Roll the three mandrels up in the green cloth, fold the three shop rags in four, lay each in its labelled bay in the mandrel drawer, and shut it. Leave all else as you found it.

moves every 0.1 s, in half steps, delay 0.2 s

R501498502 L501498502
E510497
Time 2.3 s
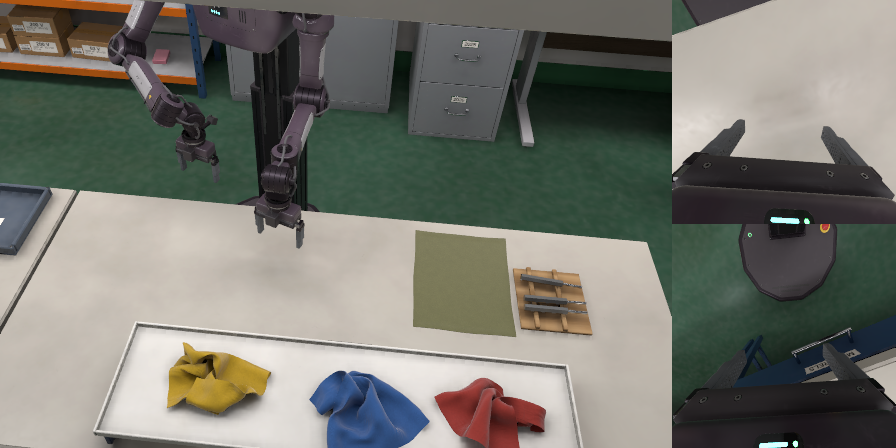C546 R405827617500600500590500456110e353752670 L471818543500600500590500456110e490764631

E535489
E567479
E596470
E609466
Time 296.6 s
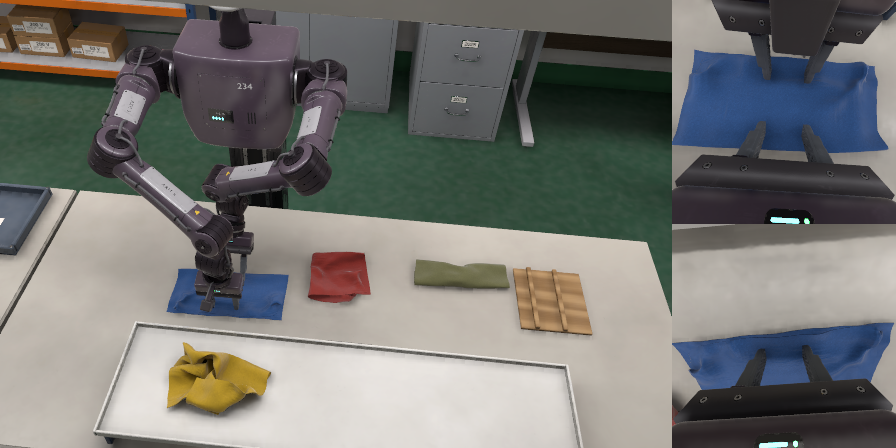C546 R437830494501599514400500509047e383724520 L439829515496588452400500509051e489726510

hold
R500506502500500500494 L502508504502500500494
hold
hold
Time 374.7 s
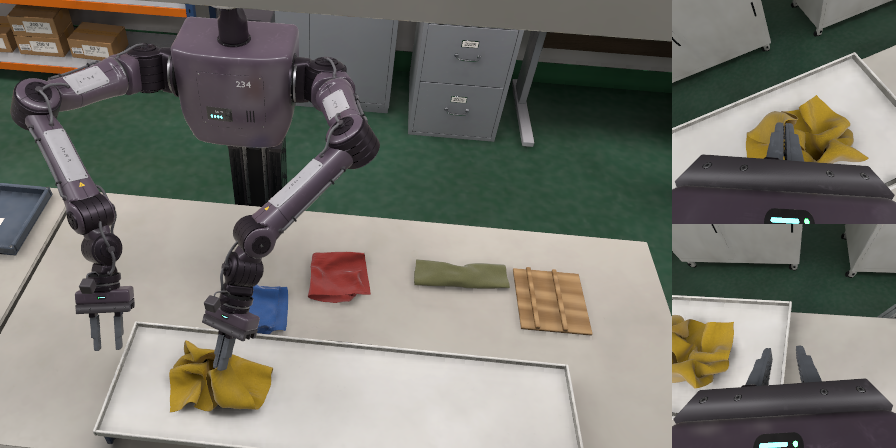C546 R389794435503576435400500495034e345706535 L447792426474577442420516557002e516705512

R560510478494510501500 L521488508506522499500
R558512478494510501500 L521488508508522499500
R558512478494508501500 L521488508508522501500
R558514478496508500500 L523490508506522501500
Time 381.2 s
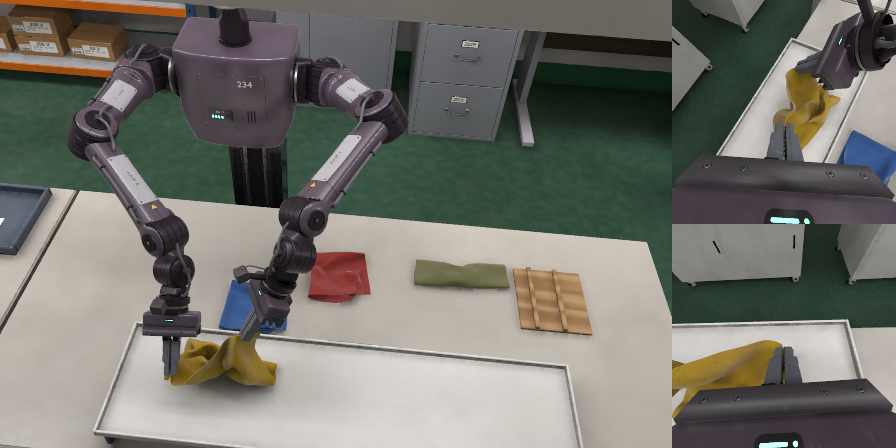C546 R419786423498571430400500503003e371709523 L459767432453583472473517595002e529692520

R485428528502502500500 L498452524494514497500
R483430528502502500500 L496450524494514497500e505488510
R483434532502502500500 L495450527494514497500
R486434538504502500500 L495454529494514497500
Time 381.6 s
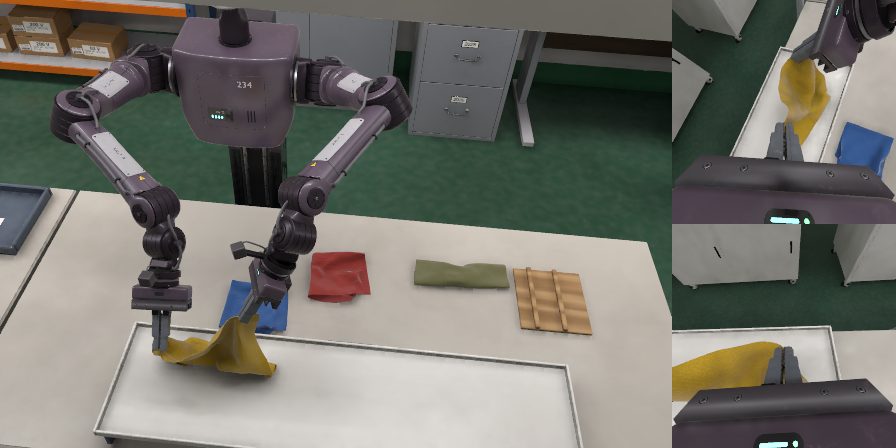C546 R416771429497572431400500505003e365700526 L459756437452583472484522596002e531687523

R486434542504502500500e486462517 L495452529494514497500
R486434544504504500500 L497454530494514497500
R486434542504502500500 L497460534494514497500
R486436540504502500500 L496468539494514497500
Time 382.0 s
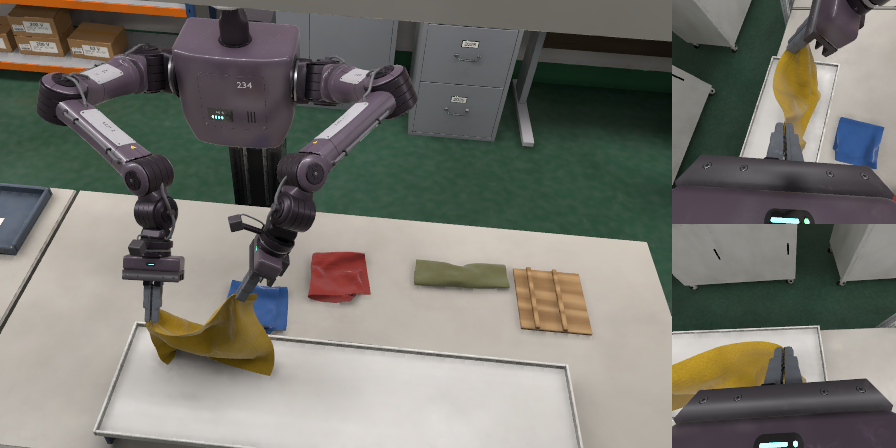C546 R413758436496573432400500506003e360691531 L458747442451583473493527596002e534682528

R486440542506502499500 L496476543494510497500
R486444546506502501500 L496484545496506498500
R489454553506502501500 L499492548498506498500
R492468559506502499500e486478521 L499498552
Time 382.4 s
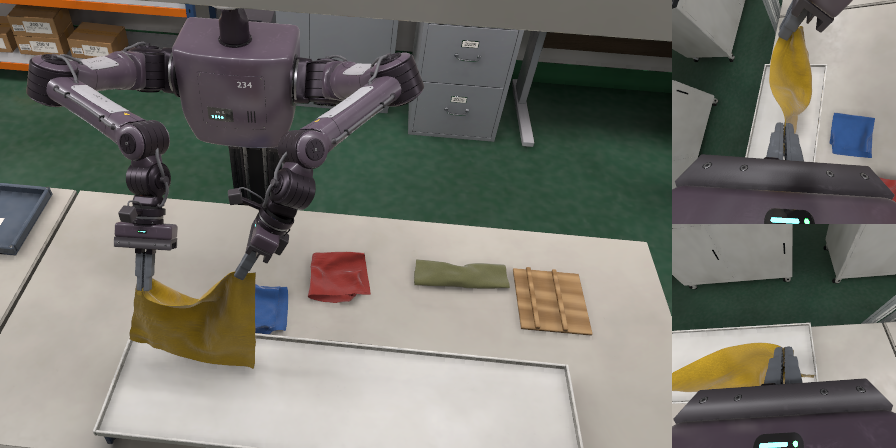C546 R410744445495576435400500508003e356685536 L458741450451583473502532595002e538679532

R495484567508500499500e485470528 L497502555498504500500
R493496575508500499500e487462533 L496502557498504500500
R496502579508500499500e490460539 L498502557498504498500
R495506577510500499500e492462539 L499502554498504498500
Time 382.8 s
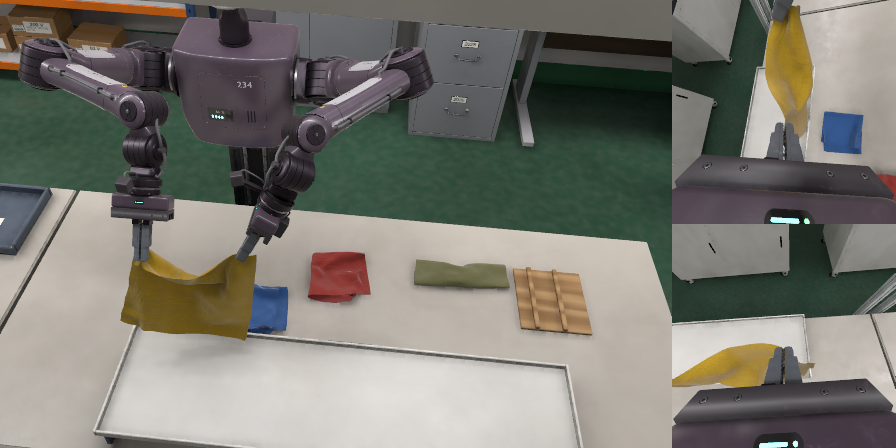C546 R409739460495579439400500508003e351678543 L457741462450583474505533594002e545679537

R494506563508500499500e497468532 L499504546
R497504547506500499500e500474524 L497502532500502500500
R499504526e503488512 L498502516
R499500508502500500500 L499500506
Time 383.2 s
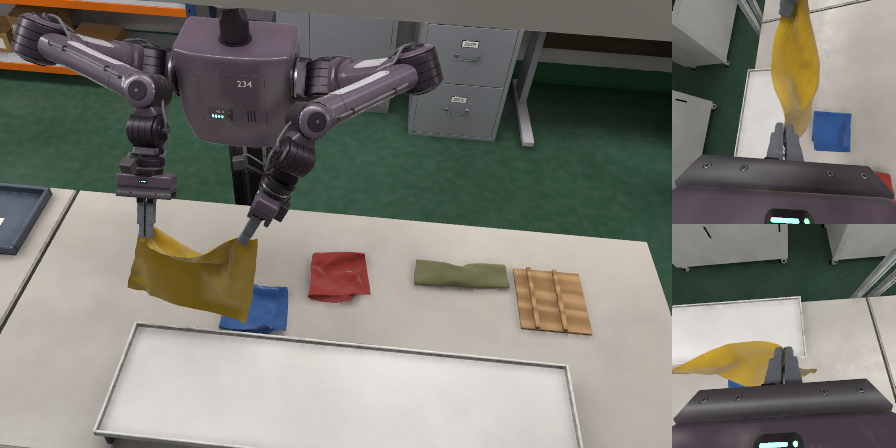C546 R408740474495582443400500508003e350671552 L457742472451583474507534594002e549680541

hold
hold
hold
R500498504 L500498504
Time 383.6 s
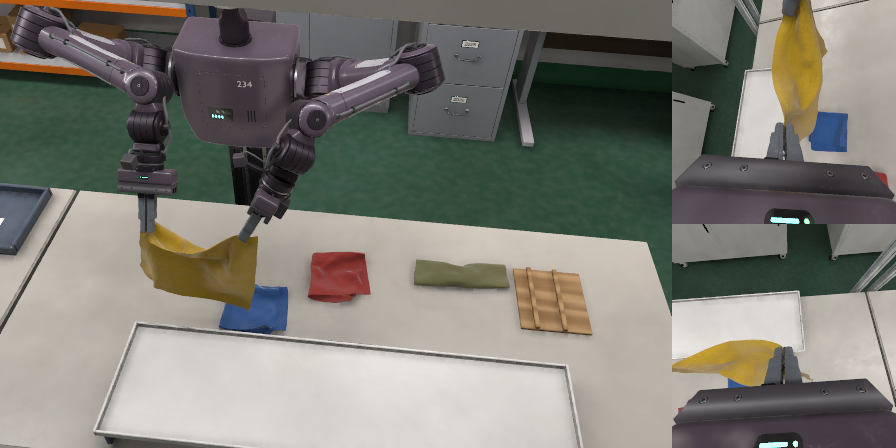C546 R408740475495583444400500509003e350670552 L457742472450583474508534594002e549680541

L498498504
R498498504
hold
hold
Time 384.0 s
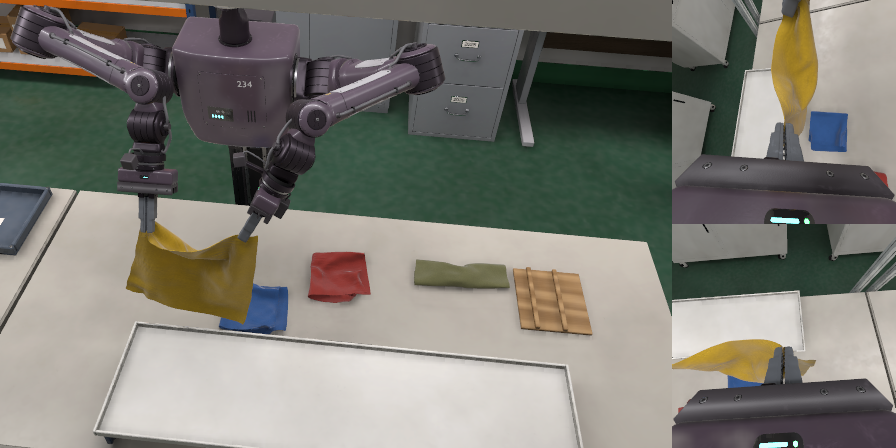C546 R408740475495583444400500508003e350670552 L457742473450583474508534594002e549680541

hold
hold
hold
hold
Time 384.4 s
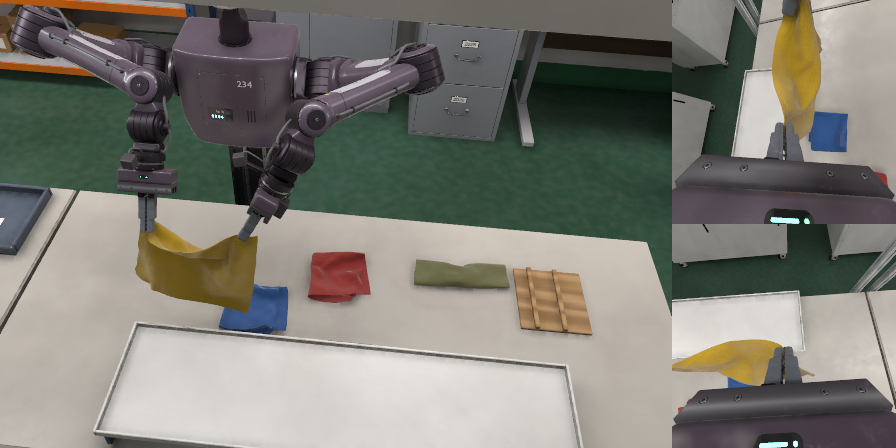C546 R408740475495583444400500508003e350670552 L457742473450583474508534594002e549680541

hold
hold
hold
hold
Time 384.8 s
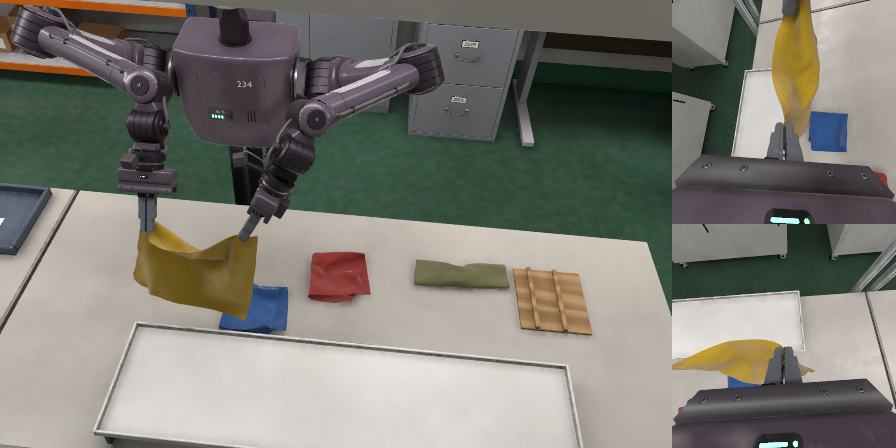C546 R408740475495583444400500508003e350670552 L457742473450583474508534594002e549680541

B500494500
B500480500
R494500503 B500465500
B500455499
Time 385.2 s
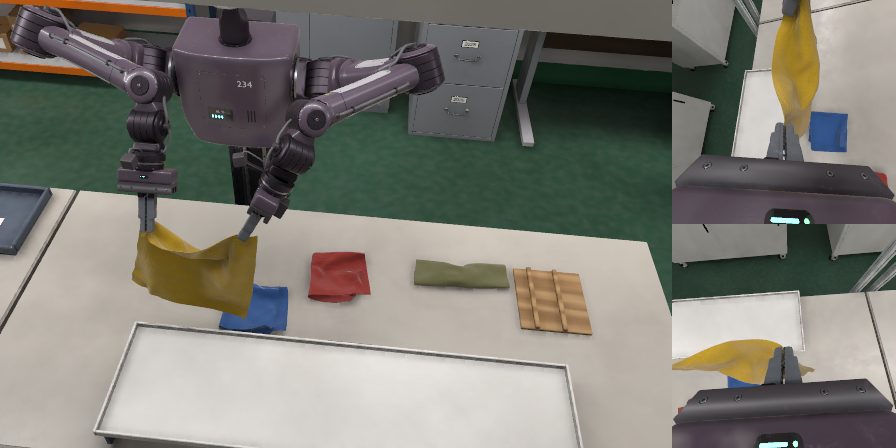C546 R407740475495583444400499508003e346670553 L456742473450583474508534594002e546680542

B501451499
B501452499
B500461499
B500474500
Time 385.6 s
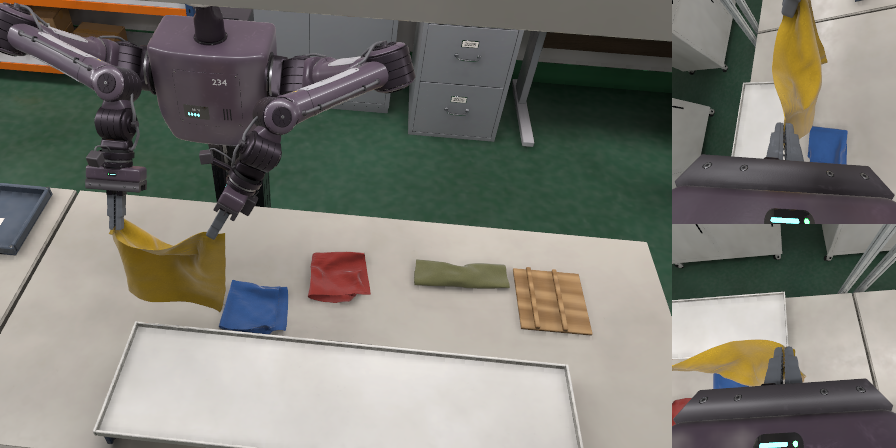C546 R381740477495583444400500509003e325670555 L430742475451583474508534594002e524680543

B500490500
hold
hold
hold
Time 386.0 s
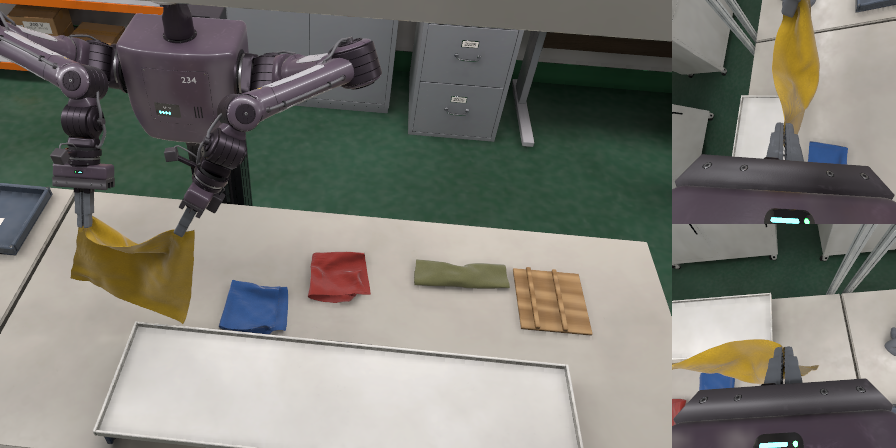C546 R375740478495583444400500509003e319670555 L424742476451583474508534594002e519680544

hold
hold
hold
hold
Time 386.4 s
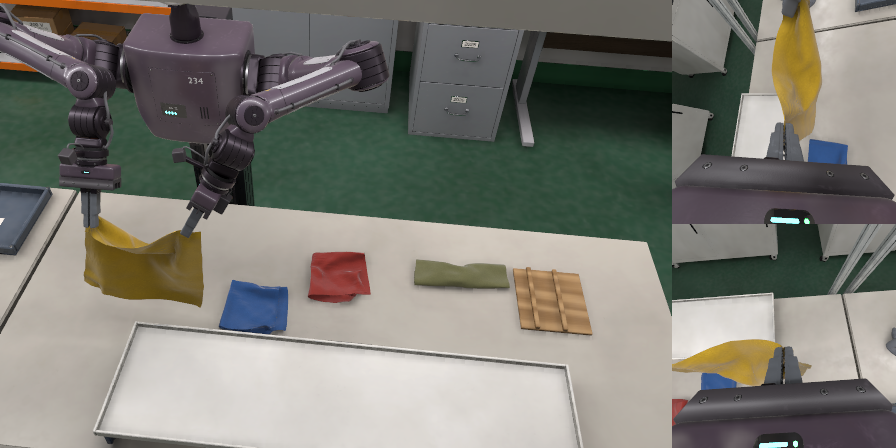C546 R377740478495583444400500509003e319670556 L426742475450583474508534594002e518680544

hold
R494508505 L498508504
R482520506502500500500 L490518505
R473532507504500500500 L482528506502500500500
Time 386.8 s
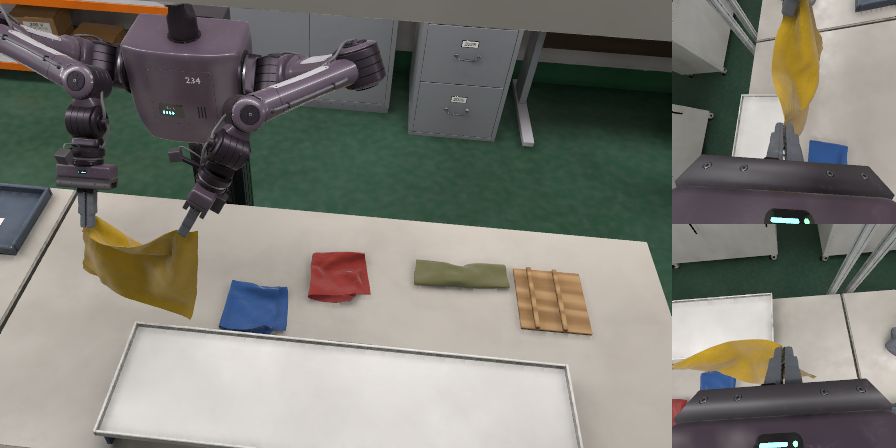C546 R377740478495583444400500509003e318671556 L426742476450583474508534594002e518680544

R465540508504500500500 L479534506
R463542508504500500500 L479538508502500498500
R467542509506500499500 L481538508502500500500
R475534509 L487530507502500500500
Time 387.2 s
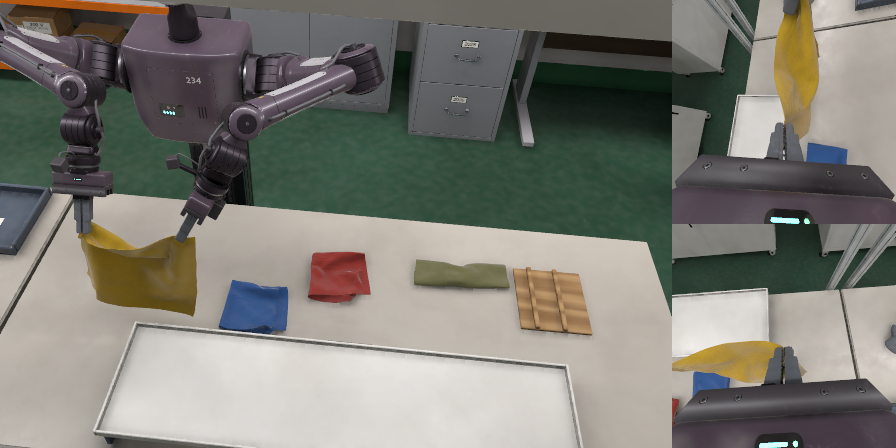C546 R369749479495585447400499509003e313675556 L422750476451584475508532594002e516682540

R482522506502500500500 L492518505502500500500
R490510505 L494508505
hold
L500498504
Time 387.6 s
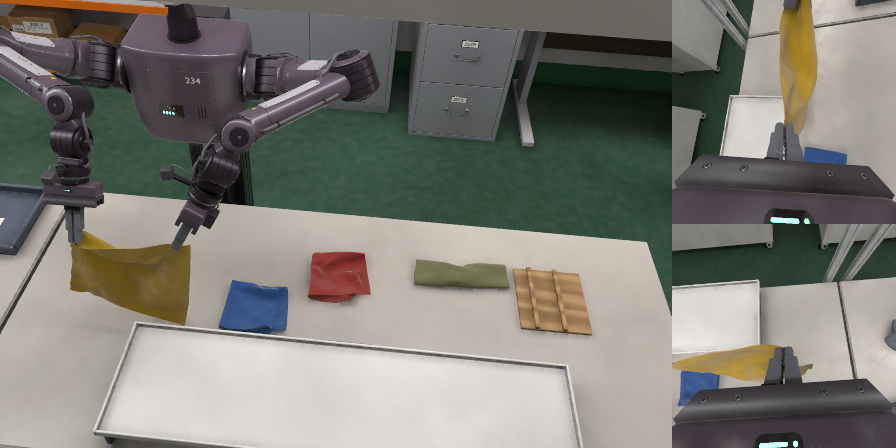C546 R365755480495586449400500509003e310678557 L419755477451584477508531595002e514683538

R500498502
hold
hold
L500498500
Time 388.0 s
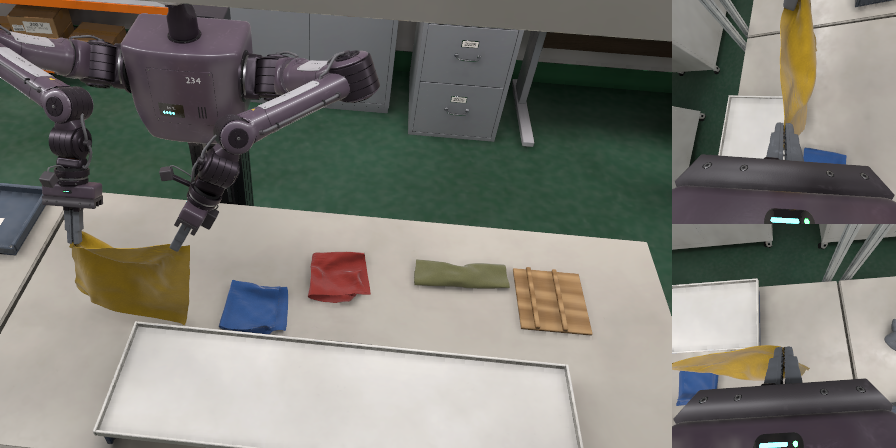C546 R365755480495586449400500509003e310678557 L419755477451584477508531595002e514683538

R498498500
L500500502
R500500502
hold
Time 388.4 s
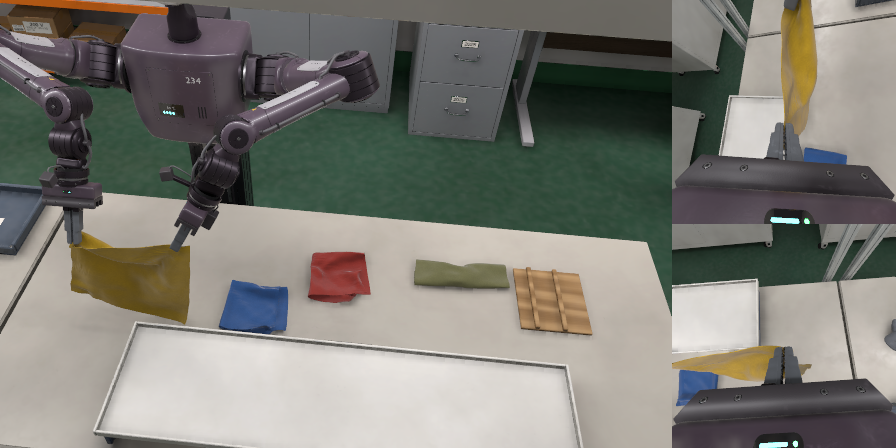C546 R365755479495586449400500509003e309678557 L419755477451584477508531595002e514683537

L500498502
hold
hold
hold
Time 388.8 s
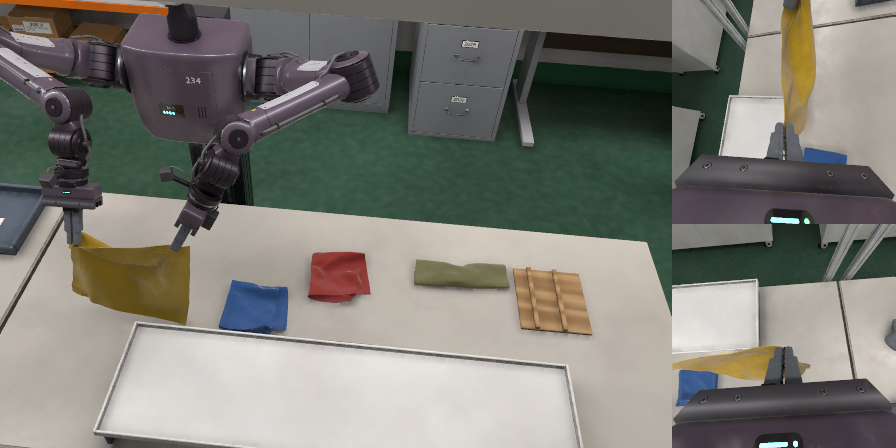C546 R365755479495586449400500509003e310678556 L419755477451584477508531595002e514683537

hold
hold
hold
hold
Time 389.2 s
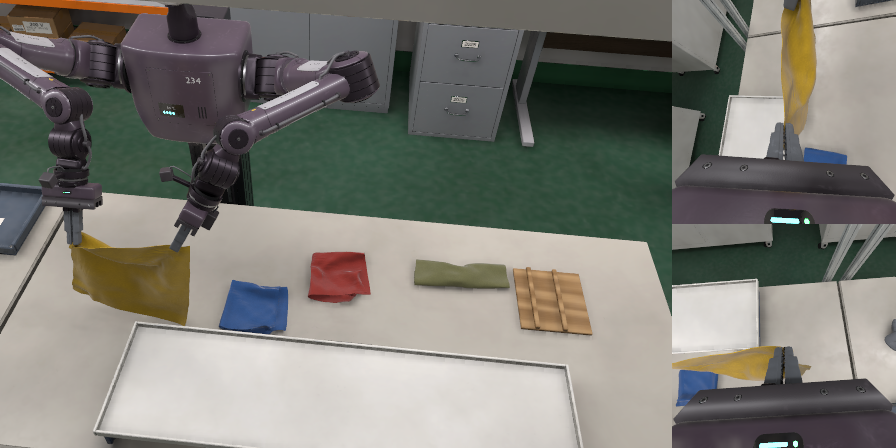C546 R365755479495586449400500509003e310678556 L419755477451584477508531595002e514683537

R500512504502500500500 L501514514502500500500
R499528510506500499500 L503530526504500500500
R501538526508500499500e501508492 L504534536506500499500
R504542544510500499500e498506496 L502530544506502499500
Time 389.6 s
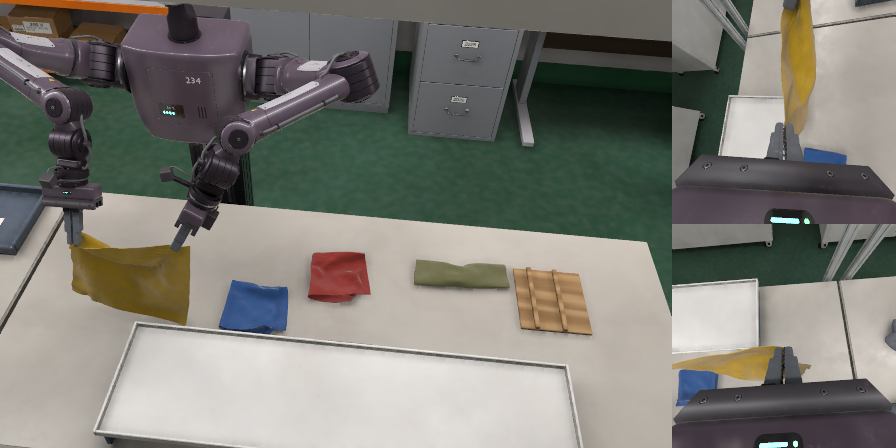C546 R365758480495587451400500509003e310679556 L419758479451584478508529595002e515685537

R504540556510500499500e494510499 L503530554506500499500
R502536560510500499500e492512501 L506530560508500499500
R502536560512500499500e492512499 L506534560508500499500e509508505
R502540558512500499500e494512497 L506536558508500499500
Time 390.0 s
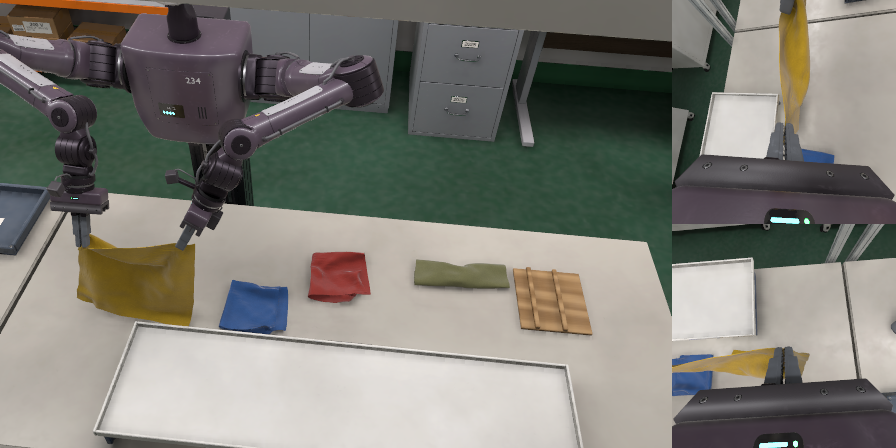C546 R366766489496590456400500509003e308681556 L420765489451585482508525596002e518687539

R504542556512500499500 L504536556508502499500
R504542556512500499500 L504538558508500499500
R504542556510500499500 L506542558506500499500
R503544554510500499500 L504544556506500499500e511536493
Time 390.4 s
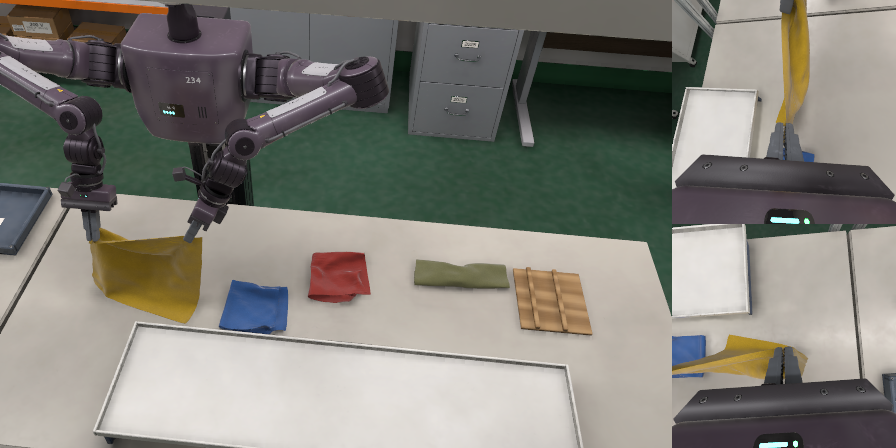C546 R366775502497593465400500509003e306684555 L421773501452587487509519598002e521690540

R503546552512500499500 L504542556508500499500e509536491
R505546552512500499500 L503542554508500499500e505528491
R503546554512500499500 L503542552506500499500e505534491
R503546554512500499500e498532484 L501542552506502499500e505538491
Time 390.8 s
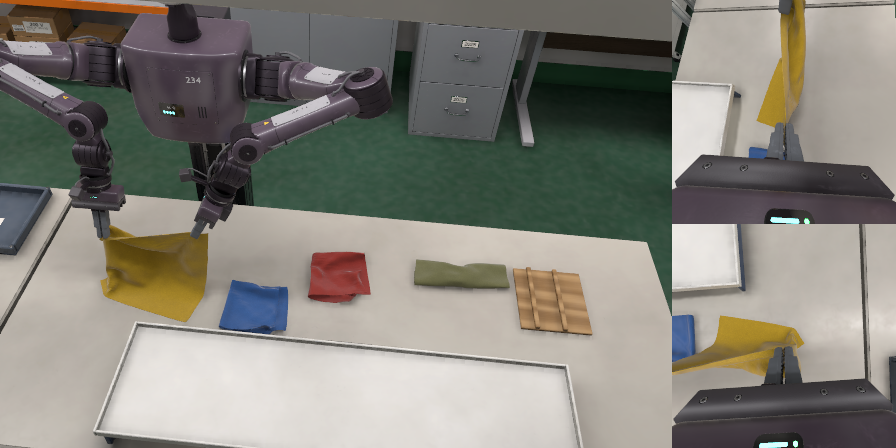C546 R367787514498596473400500509003e306688553 L422784514452587492508514599002e523697539

R506546556510500499500e494544484 L503542554506502499500
R503544552510500499500 L503542552506500499500e504534496
R502534542510500499500 L502534544506500499500e506536495
R503522530506500499500 L503522532504500500500e504526498
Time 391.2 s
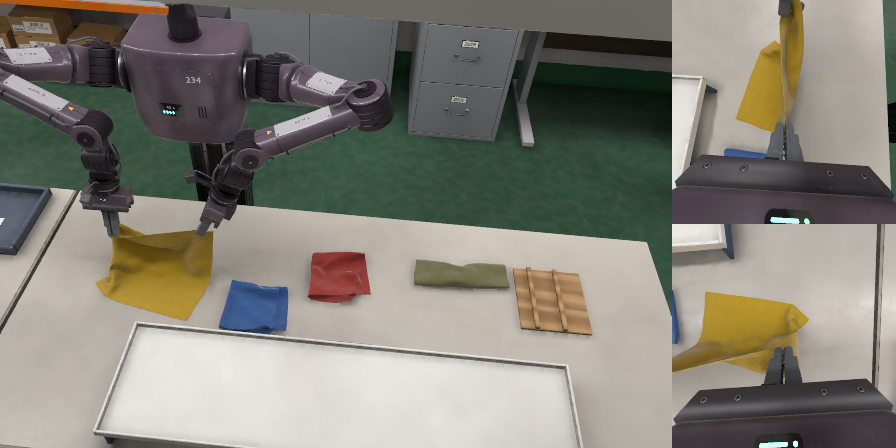C546 R368796525498598481400500509003e305695550 L423792524452588496509510599002e525704537

R502510516 L502510518502500500500
R501504506
L500500502
hold
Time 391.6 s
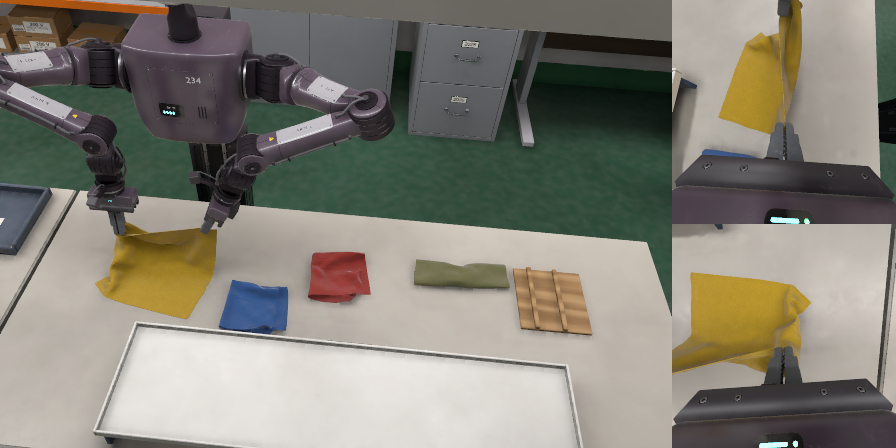C546 R368800530499599484400500509003e305697549 L423797530452588498509507599002e525708537

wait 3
R500498502
L500500502
R501510508502500500500 L501510506502500498500
R499524514506500499500 L499524512504500498500
R500540524508500499500e497542488 L498542518506500497500
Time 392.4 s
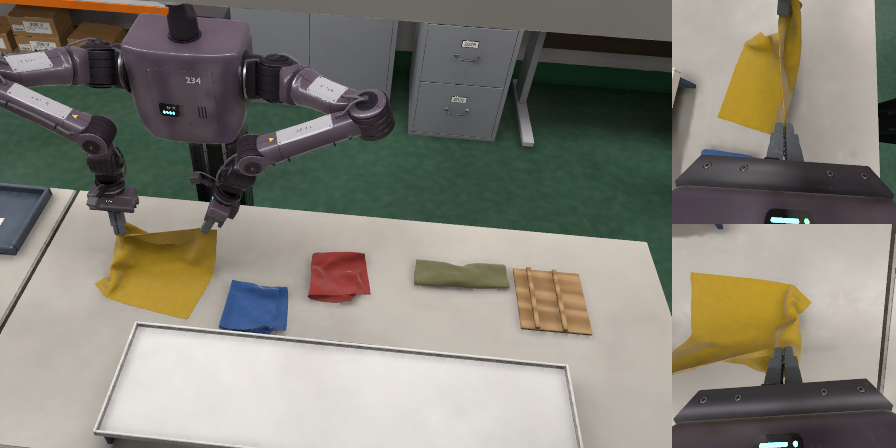C546 R369801530499599484400500509003e306697548 L423797530453588498509507599002e525708537

R503548530510500499500e497554486 L498554522508500495500e481532476
R503542528508500499500e501542488 L498550520506500495500e486540481
R502532520506500499505 L498536516504500498515e491532489
R501516514 L501518510502500498506
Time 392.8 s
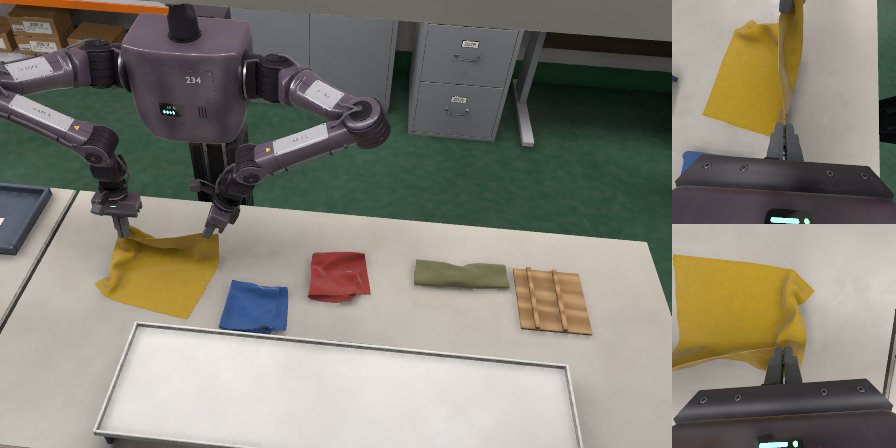C546 R369811535499600491400500509003e305706546 L423808534456590503509501600002e521715533

R499502508500500500517 L503504506502500500518
L504496502
R496496502500500500510 L506496499500500500513
hold
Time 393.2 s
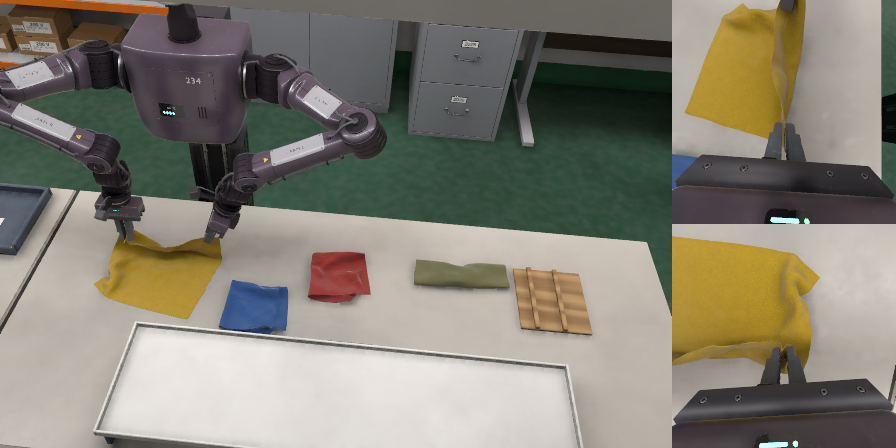C546 R369813537499600493400500509020e305708546 L423811535456590504509500600017e521716532

R496498502 L502498502
R494494499498504500500 L502494498500494498500
R491488493498508500504 L503488490500486498505
R486482485496512500500 L504482481500480496500
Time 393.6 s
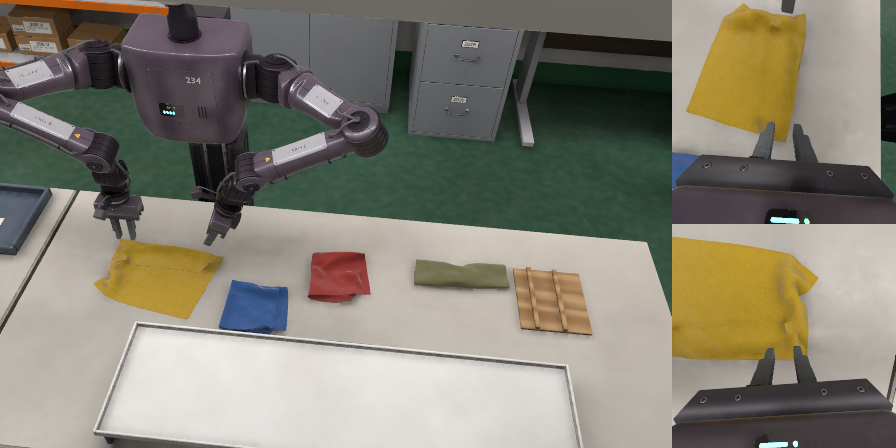C546 R368813537499600493400500509026e304707547 L424810534456590504508500600026e522716533

R482476478494516501503 L506480475499474494500
R481480474492516503500 L503482470499470494500
R481486470492516503500 L499486466501470494503
R483494474494518501500 L496492464501470494500
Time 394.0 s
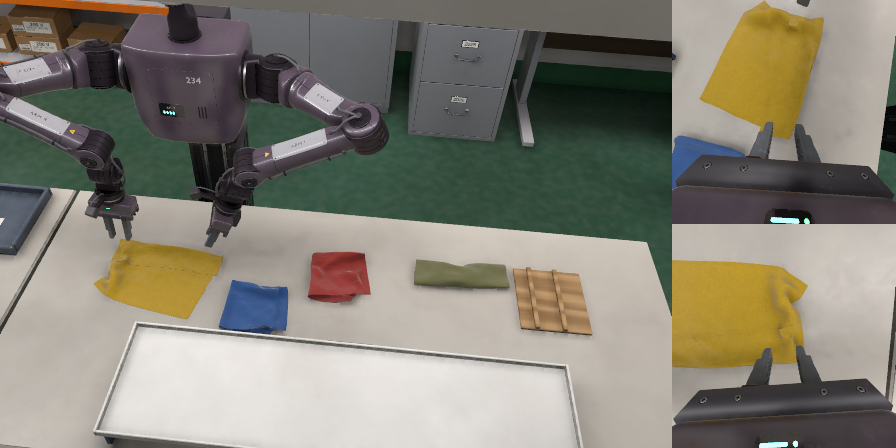C546 R364808532497599489402500520033e302705550 L425806529460592495488500599031e521714533

R488500479498518500500 L495500466501472494500
R492504485498518502500 L491506469504472496500
R493504487498518502500e511496489 L489508469504470496500
R493506487498518502500 L491510467504470496500
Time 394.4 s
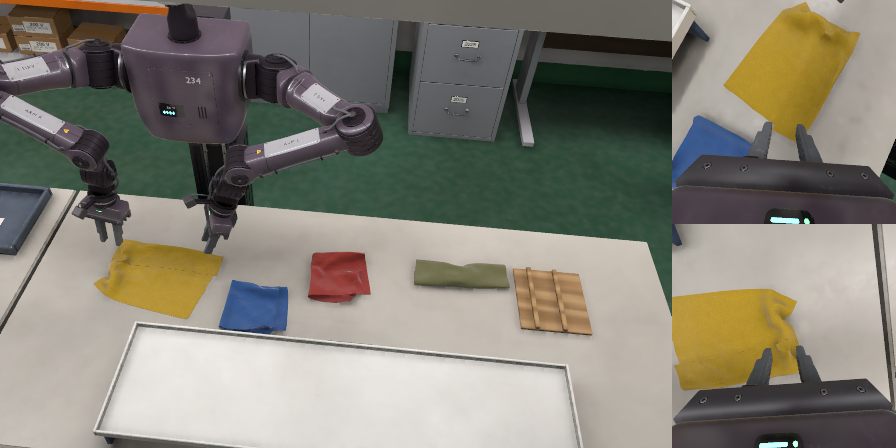C546 R362808527495599487405500532033e302705550 L424806522465593489469499595034e516713528

R492508485498518500500 L488512465502470496500
R494510484498518500500 L486514465502470496500e459500474
R492510483498518502500 L484514465504470496500
R492510483498518502500 L486514465504470496500
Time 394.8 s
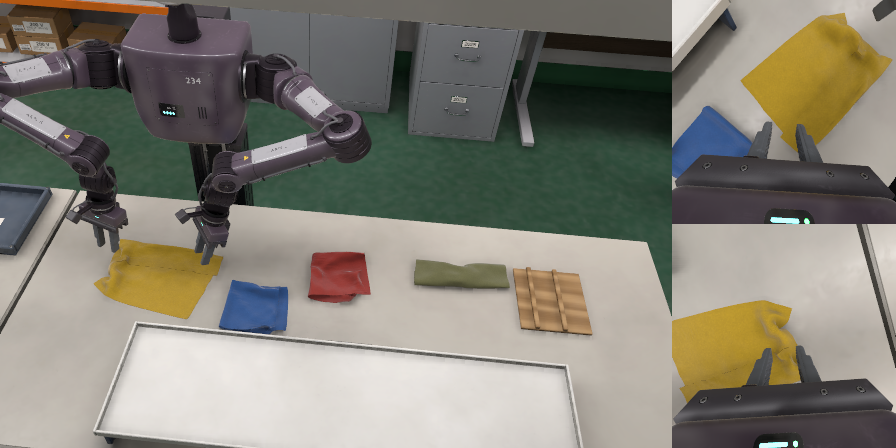C546 R360810523492599486411499545033e303706548 L421809514471595485448498585034e508714523

R492512483498518500500 L486514465504472498500
R492512483498518500500 L488514465502472498500
R492512483498518502500 L488512465502470496500
R492512481496518502500 L486514465504470496500
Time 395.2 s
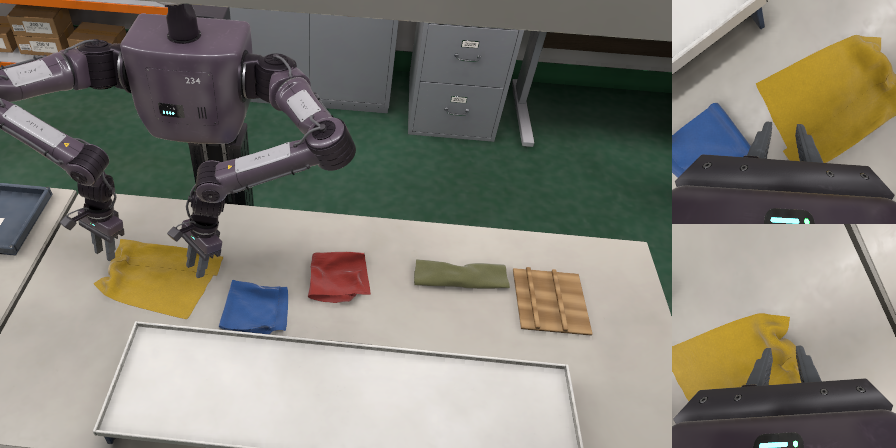C546 R358812519490599487418499557033e304707547 L418812505478596482430497571034e500715518

R492512481496518502500 L486516465504470496500
R494512482498518500500 L486514465502470496500
R496512484498518500500 L486514465502470498500
R494512484498518502500 L487514467504472498500
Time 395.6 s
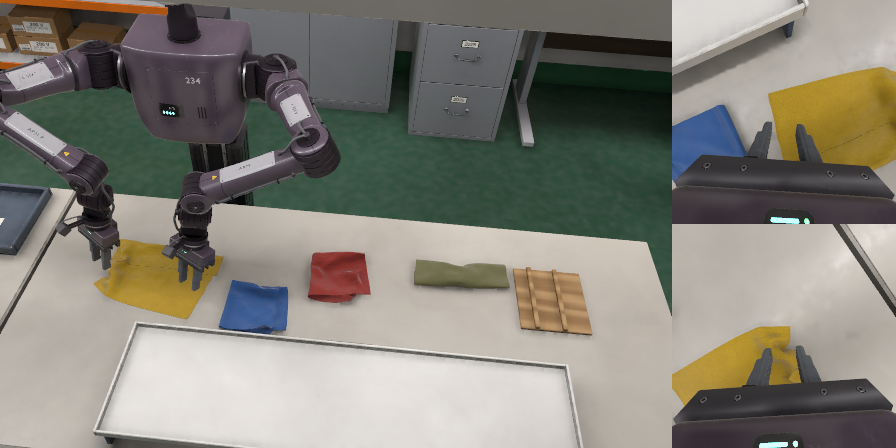C546 R356816514486598487428499569033e306709544 L414816496486597480414498551034e491718515

R492510485498518502500 L487512469504472496500
R495508486498516500500 L489510475502476496500
R495506490498512500500 L492508483500482498500
L497504492500490500500
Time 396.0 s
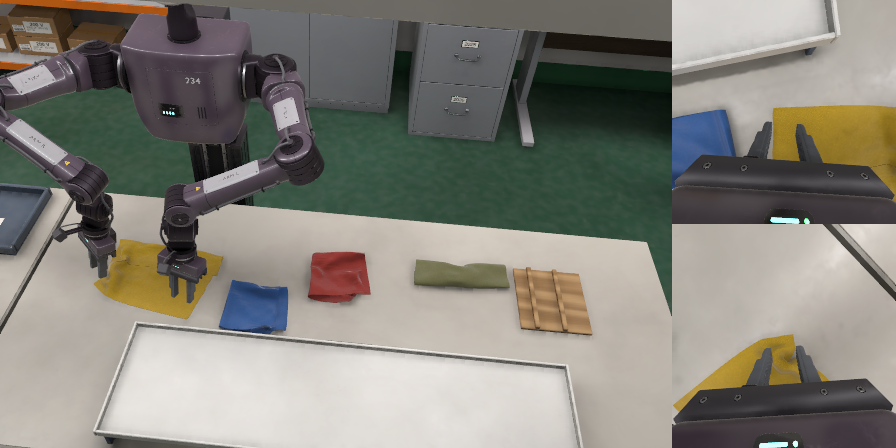C546 R354819510484598488438500578033e308712542 L411819489493598480405500531034e483721513

R502498500
hold
L502500502
hold
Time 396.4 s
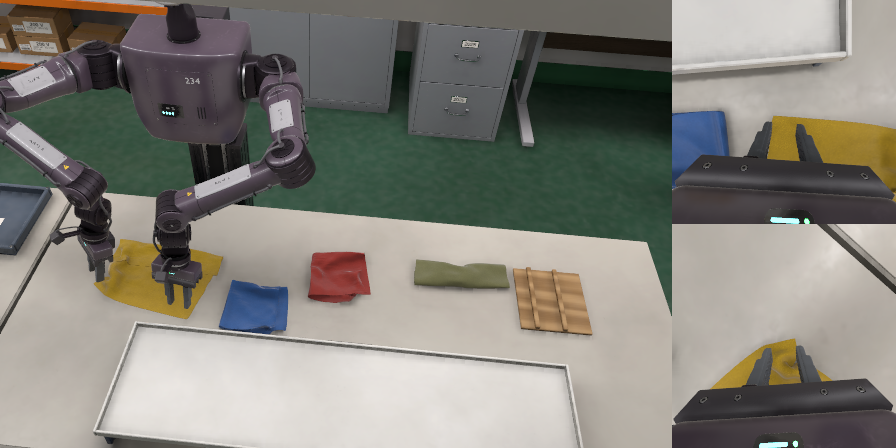C546 R354819509483598488440500580033e308712542 L411820488494598480404500527034e481722513

hold
hold
L502498500
hold
L502500502
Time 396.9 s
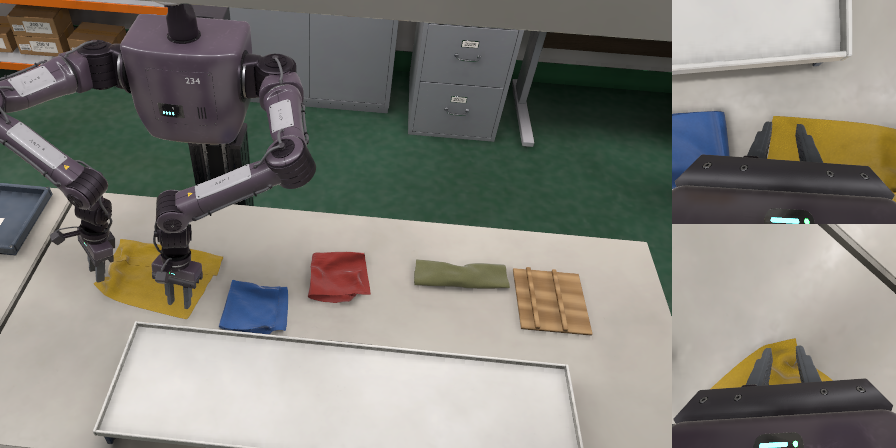C546 R354819509483598488440500580033e308712542 L411820487494598480404500527034e481722513

hold
hold
R500504502500498500500 L500504502
R500510500500496500500 L500510502
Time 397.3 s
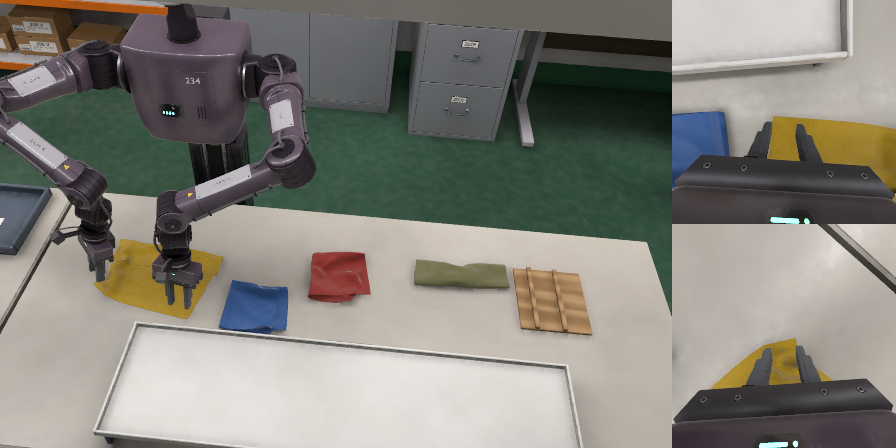C546 R354819509483598488440500580033e308712542 L411820487494598480404500527034e481722513

R500518500500496500500 L502516500
R502524502500494500500 L502522496
R502526502500492500500e509508491 L502524498500498500500
R500526500500492500500e509508491 L502524500
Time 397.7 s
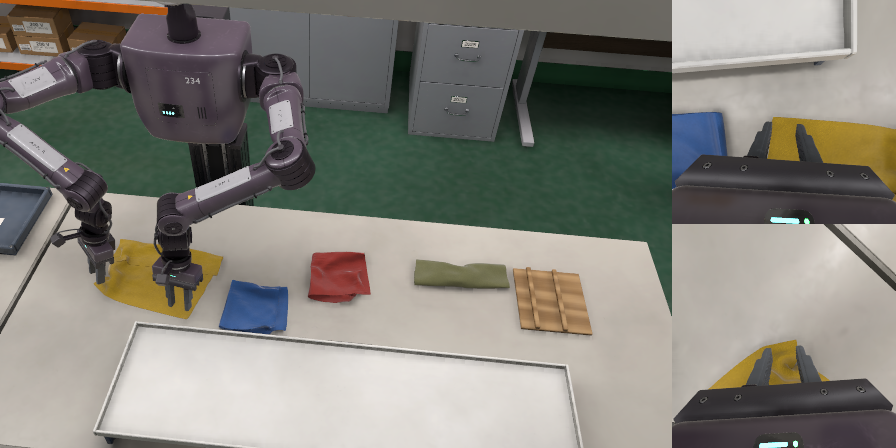C546 R354822509484598487438500578033e309714542 L411823487494598480404500527034e481724513

R502524500500492500500e504520496 L502522500
R502524502500492500500e500526500 L500522502e490510499
R502518502498494500500e498522502 L500516500
R502512502498496500500e498520502 L500510500
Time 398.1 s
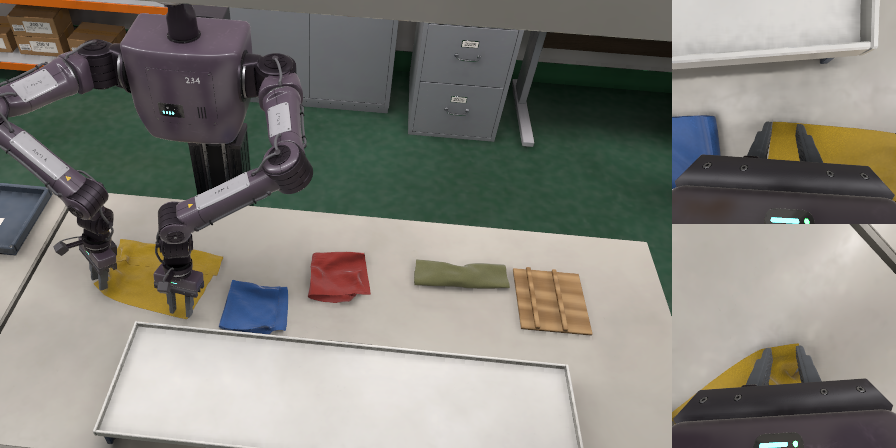C546 R354828509485598487433499574033e309717541 L411829486494598480404500526034e479727513

R500506502500498500500 L502508504500498500500
R500504502 L504508504
hold
hold
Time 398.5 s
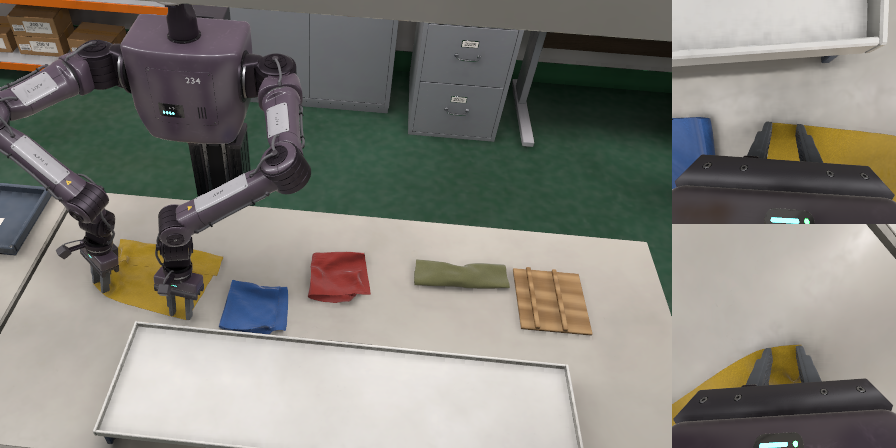C546 R354830509485598486431500572033e309719541 L410830486494598480403500526034e479727513

R500504502500500500496 L502508502500500500496
hold
hold
hold
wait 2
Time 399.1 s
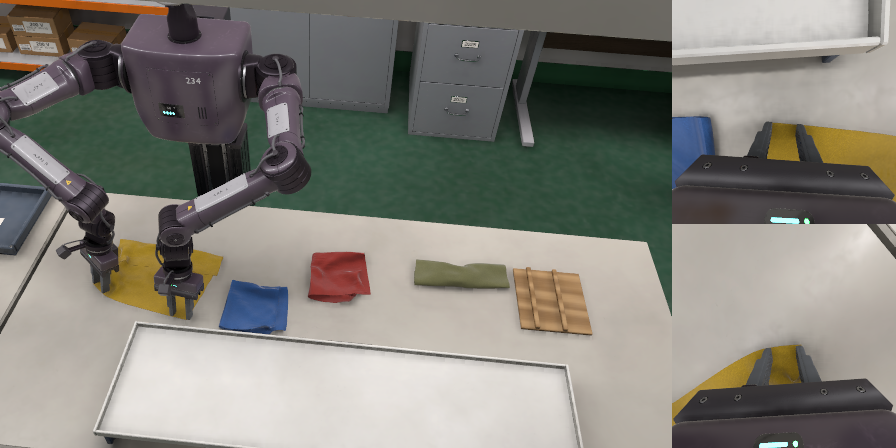C546 R354830509485598486431500572031e309719541 L410830486494598480403500526030e479727513

R500504500500500500495 L502508502500500500495
R502504498 L500510504
R504504498500500500496 L498510504500500500495
L496510504
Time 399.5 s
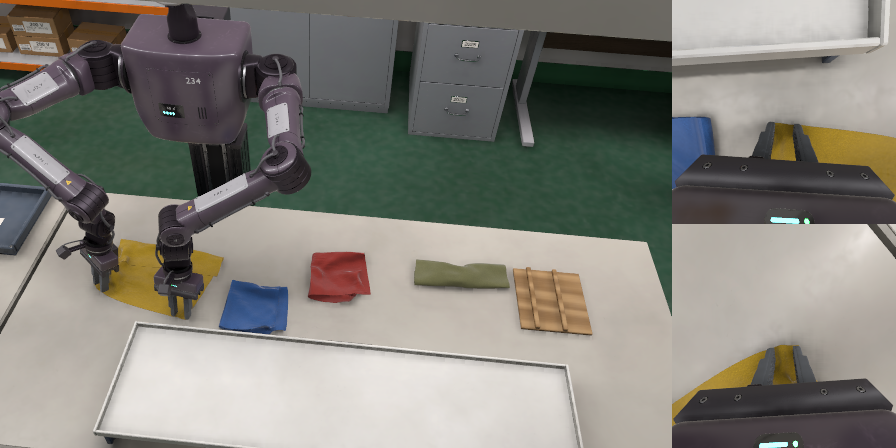C546 R354830508485598486431500572025e309719541 L410830486494598479403500526026e478727513

R504504500500500500495 L497510506502500500494
R504504498 L495510507
R504504498500500500496 L496508504500500500494
R504504498 L496508504
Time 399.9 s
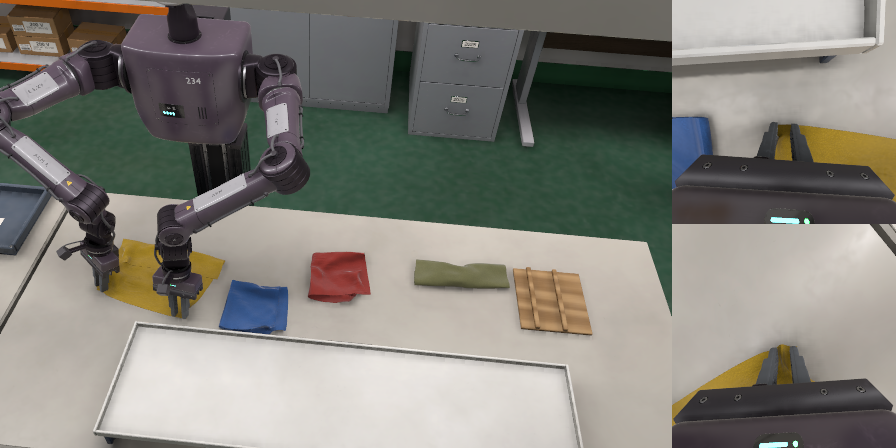C546 R355830508485598485430500572016e309720541 L409830486495598480403500526017e477727513

R504504500500502500496 L496508504500500500497
R504504498 L497508506
R504504498500500500497 L497508506502502500497
R506504497 L497508506
